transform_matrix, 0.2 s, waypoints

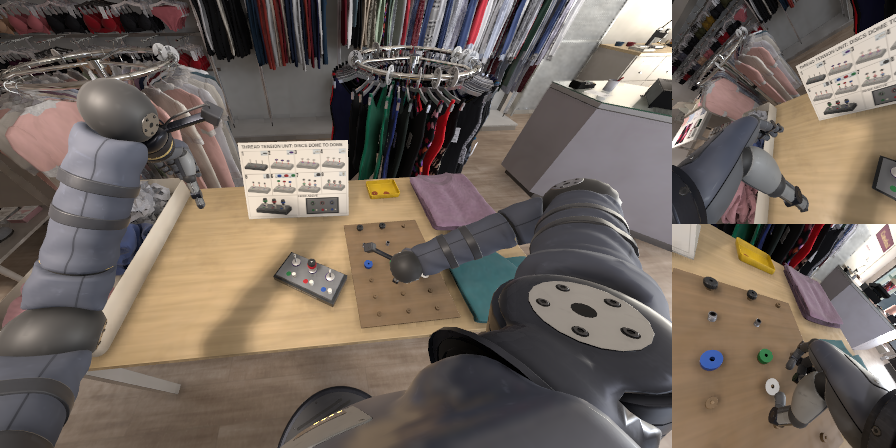R 349 -397 51, 1 -2 -100, 47 -88 3, 23, tips 17 20 107, 17 73 108, 6 43 74, -10 40 66, -21 39 59. L 608 47 378, 0 0 -100, -100 0 0, 96, tips 15 12 123, 21 -106 124, 4 -106 125, -13 -107 122, -28 -104 102. Base. Camera 120 -38 686, 59 -32 -74, -47 -88 0
right matrix: 0.883 0.470 0.014 0.349 0.470 -0.882 -0.023 -0.397 0.002 0.027 -1.000 0.051; gripper: 0.023; thumb: 0.017 0.020 0.107; index: 0.017 0.073 0.108; middle: 0.006 0.043 0.074; ring: -0.010 0.040 0.066; little: -0.021 0.039 0.059
left matrix: 0.001 -1.000 0.000 0.608 -1.000 -0.001 0.000 0.047 0.000 0.000 -1.000 0.378; gripper: 0.096; thumb: 0.015 0.012 0.123; index: 0.021 -0.106 0.124; middle: 0.004 -0.106 0.125; ring: -0.013 -0.107 0.122; little: -0.028 -0.104 0.102
base: 0.000 0.000 0.000

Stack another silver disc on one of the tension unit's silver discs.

right matrix: 0.882 0.470 0.014 0.347 0.471 -0.882 -0.022 -0.398 0.002 0.026 -1.000 0.040; middle: 0.006 0.043 0.073
left matrix: 0.001 -1.000 -0.001 0.609 -1.000 -0.001 0.000 0.047 0.000 0.001 -1.000 0.377
